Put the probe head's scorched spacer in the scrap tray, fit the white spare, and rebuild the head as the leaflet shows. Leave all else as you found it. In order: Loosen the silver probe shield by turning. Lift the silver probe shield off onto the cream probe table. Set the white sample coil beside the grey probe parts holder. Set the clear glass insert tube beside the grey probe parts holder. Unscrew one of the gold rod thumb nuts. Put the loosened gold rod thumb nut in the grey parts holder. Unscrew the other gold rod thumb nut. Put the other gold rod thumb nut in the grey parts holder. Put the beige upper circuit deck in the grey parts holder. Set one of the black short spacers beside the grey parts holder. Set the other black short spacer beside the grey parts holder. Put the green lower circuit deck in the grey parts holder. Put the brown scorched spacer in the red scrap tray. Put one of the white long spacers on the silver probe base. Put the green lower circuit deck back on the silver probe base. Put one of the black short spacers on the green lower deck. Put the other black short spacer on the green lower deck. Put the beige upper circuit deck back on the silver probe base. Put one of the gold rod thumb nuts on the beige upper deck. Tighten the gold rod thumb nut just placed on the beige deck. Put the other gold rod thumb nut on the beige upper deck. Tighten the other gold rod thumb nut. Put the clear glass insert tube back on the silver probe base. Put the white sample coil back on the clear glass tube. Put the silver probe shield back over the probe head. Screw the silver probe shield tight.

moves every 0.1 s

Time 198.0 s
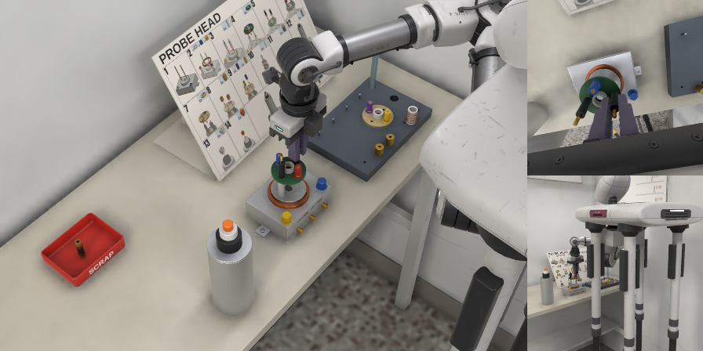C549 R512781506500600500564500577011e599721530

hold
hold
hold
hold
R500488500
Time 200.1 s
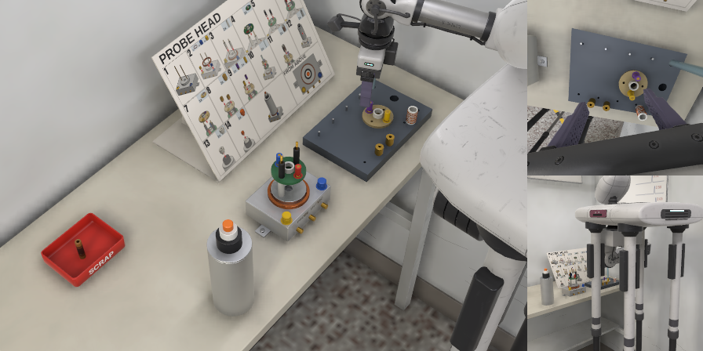C549 R552784553500600499525501597080e634735516

R518538523501493500500
R512533514501495500500
R507525506
R503514501500499500500
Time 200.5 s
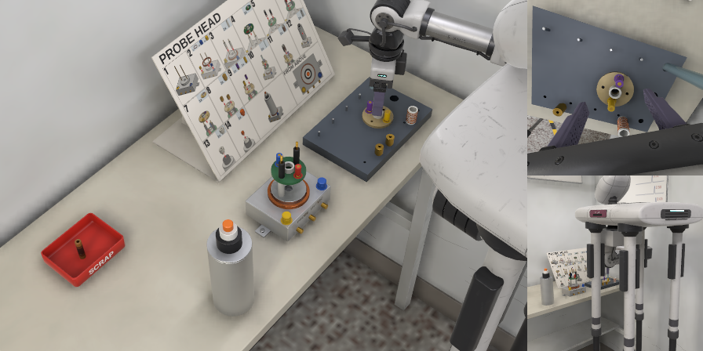C549 R558796559500600500518500598080e636742514

hold
hold
hold
R500505500
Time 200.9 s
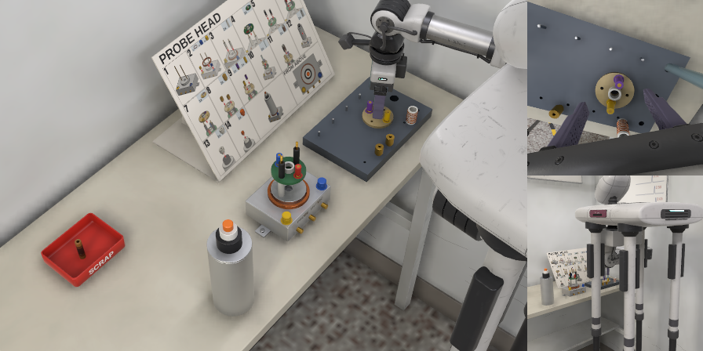C549 R558799559500600500517500599080e636743514

R500511500
R500518501
R500521502
R500518501
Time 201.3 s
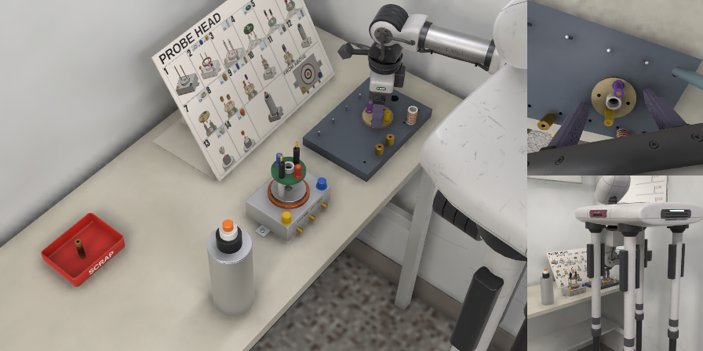C549 R558806560500600500517500598080e636746513

R500512500
R500507500
R500503500
hold
R500500500500500500479
hold
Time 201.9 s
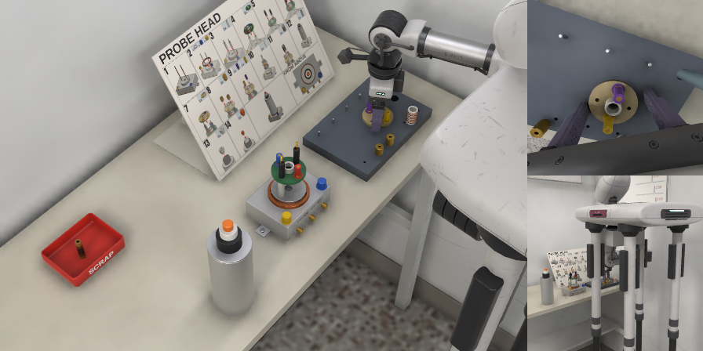C549 R558809560500600500517500599080e636748513

hold
hold
hold
hold
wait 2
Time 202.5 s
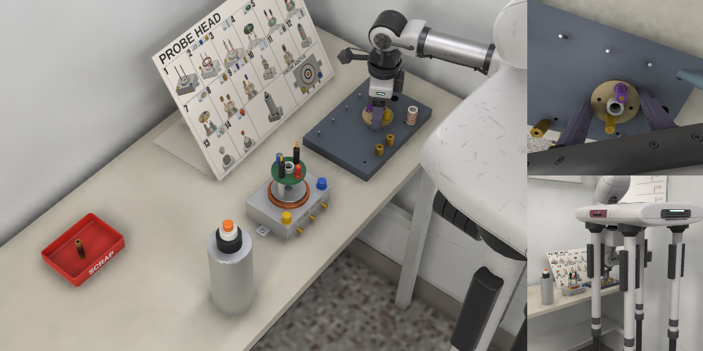C549 R558809560500600500517500599066e636748513

R500489499e500498500
R499477498e501492500
R494465493e498483503
R488457488e495479505
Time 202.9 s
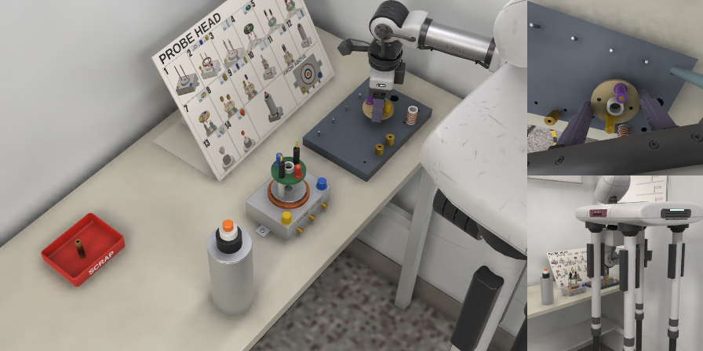C549 R557800559500600500517500598066e636744514

R483456480e493478507
R480460474e492479506
R476465470e488482508
R473467469500500500500e484484510
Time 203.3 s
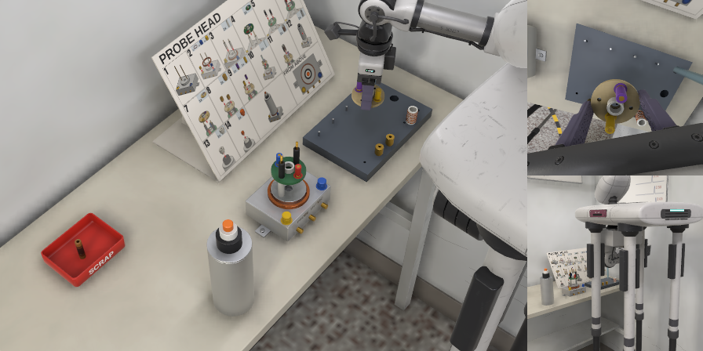C549 R549783549500600500517500598066e632735516

R471471466
R471475462
R471479461
R471481461
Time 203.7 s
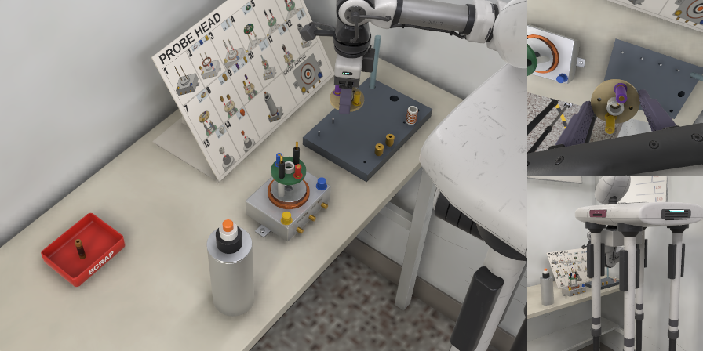C549 R536772533500600501517499598066e624728521

R469484460
R467486459
R466490459
R466493460
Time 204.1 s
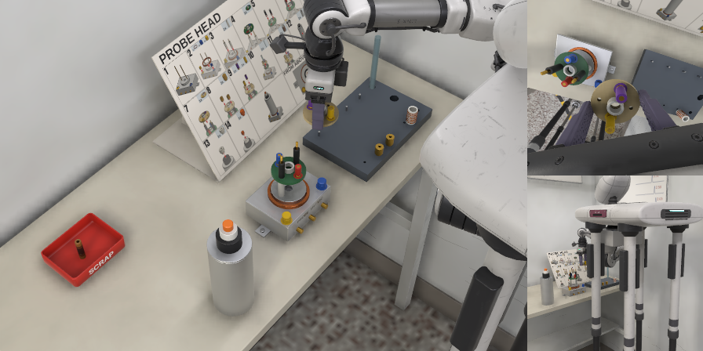C549 R521766517500600500517500598066e610721527

R466500461
R468507463
R478513474
R489514487
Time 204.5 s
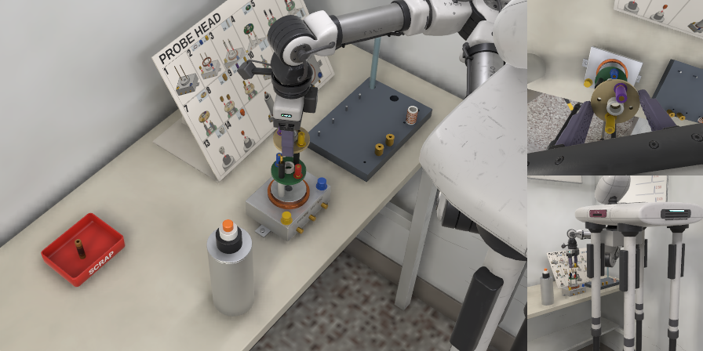C549 R508768502501600500517499599066e593718531

R496510495
hold
hold
hold
hold
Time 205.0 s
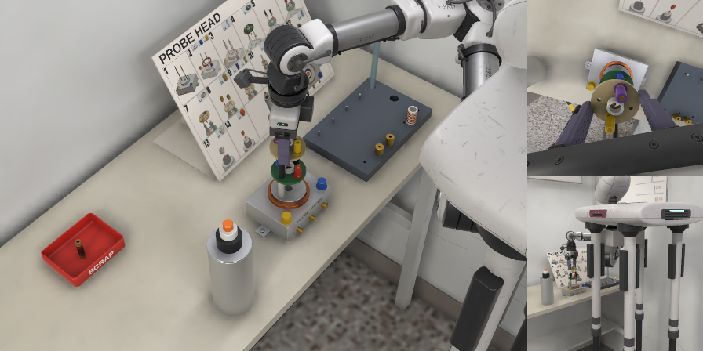C549 R507771501500600500517500598066e592719531

R501500502
hold
R501502501
R501503500
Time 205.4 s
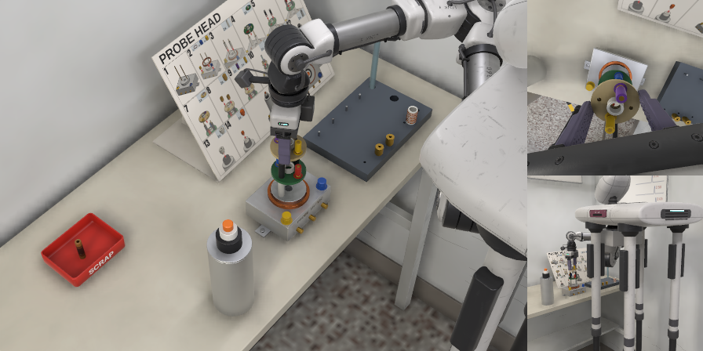C549 R508771502500600500517500598066e593719531

R501504500
R501504500
R500504501
R500504500
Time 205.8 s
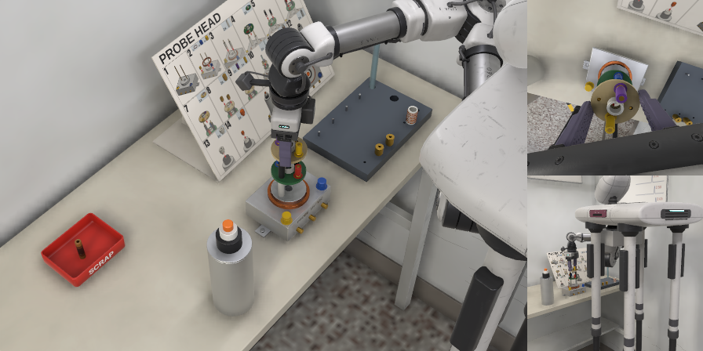C549 R508773502500600500517500598066e593720531

R500504500
R500505499
R501505499
R501506499
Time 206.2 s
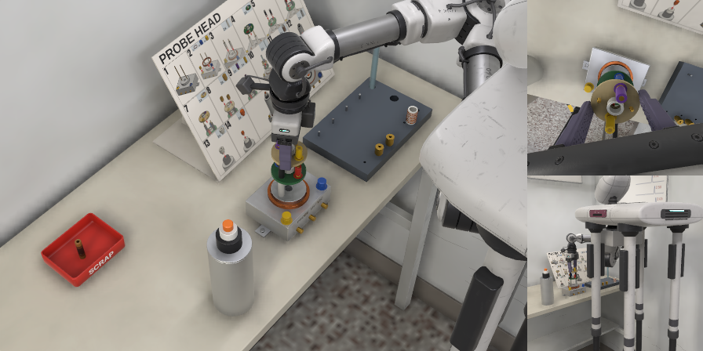C549 R508775501500600500517500599066e593721531

R500505500
R500503500
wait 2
R500501500500500500514
hold
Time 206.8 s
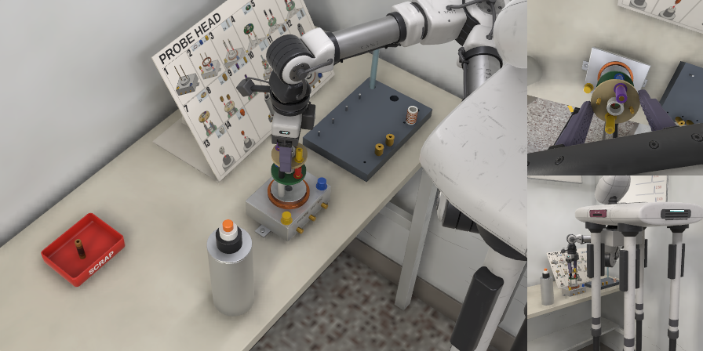C549 R508776501500600500517500598066e593721531

hold
hold
hold
hold
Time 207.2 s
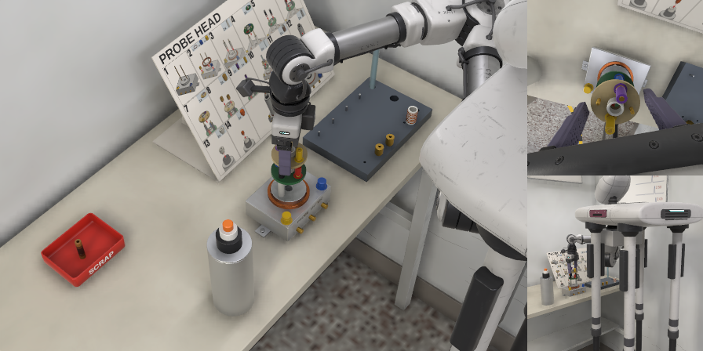C549 R508776501500600500517500598080e593721531

R500494500e499500500
R499485500e498495499
R499478501500500500460e499490498
R501474503500499500460e502491498
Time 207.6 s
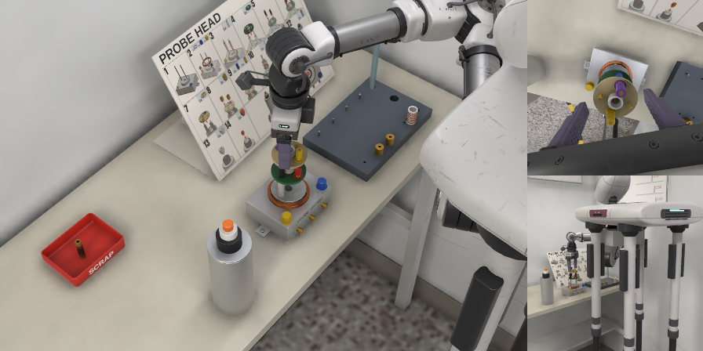C549 R508771501500600500517500598080e593719531

R511478509500496499460
R524485518500492499500
R534494526500487500460
R540502529500481500472e550504487
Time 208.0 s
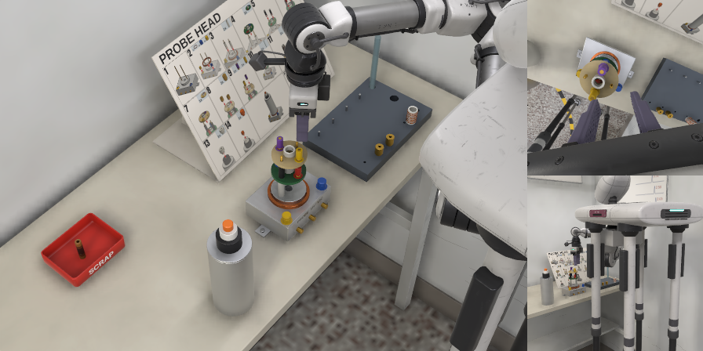C549 R517764508500600500506500600040e604720529

R541509530500474500500e550507484
R541512530500468500500e547509482
R539516530500463500500e544511481
R538520529500460499500e540518482
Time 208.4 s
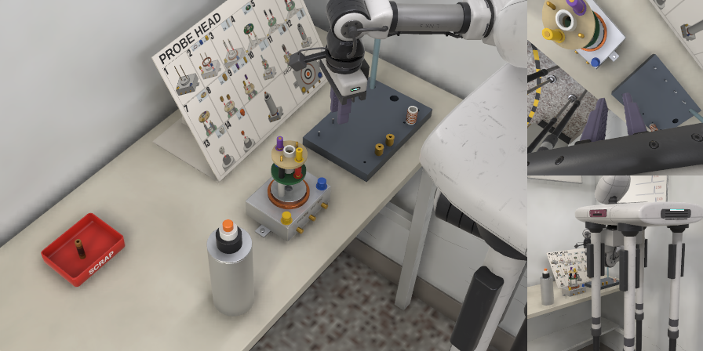C549 R534769520500600500462500592024e624724521

R537522528500459499500e535527483
R537524527500459500500e532515479
R536527526501461500500e531509477
R535531524501465500500e529517478
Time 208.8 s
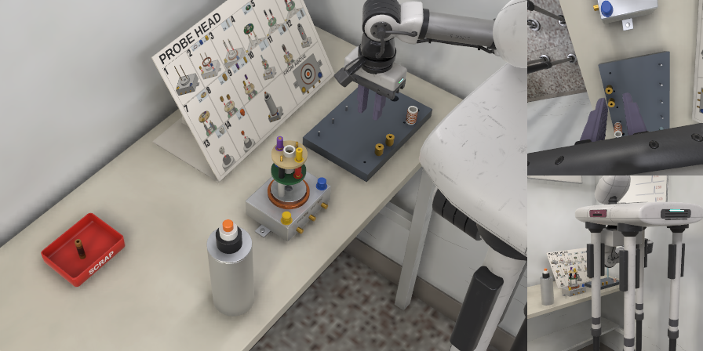C549 R549778530500600500421500561024e638731511

R531535520500470500500
R525539516500476499500
R516537510501483499500
R508529506501489500500
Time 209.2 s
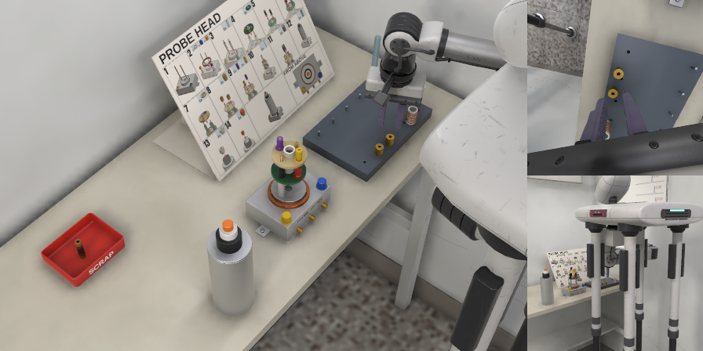C549 R561794538500600500403500524024e645741505

R504518503500494500500
R501508501
hold
hold
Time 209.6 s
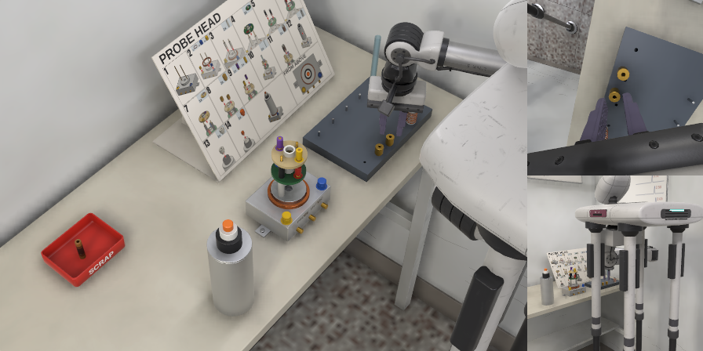C549 R563800539500600500401500517024e646743504

hold
R500505500
R499510500
R499511500
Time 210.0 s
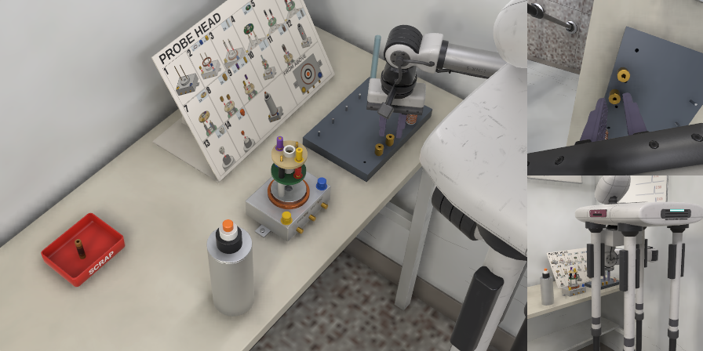C549 R563802539500600500401500517024e646744504

R499509499
R500507499
R501505500
hold
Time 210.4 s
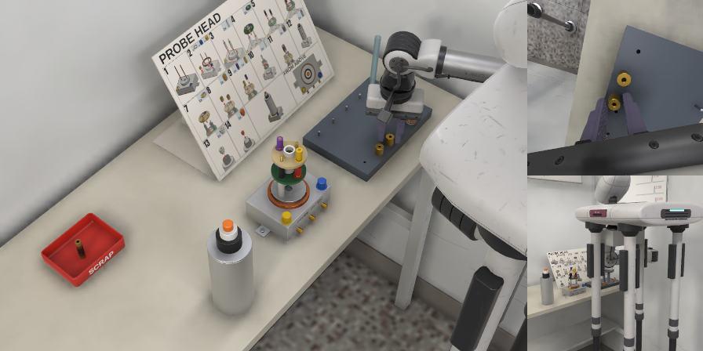C549 R562805539500600500401500517024e646746504

R500500500
R500500500500500500487
R500500500
hold
hold
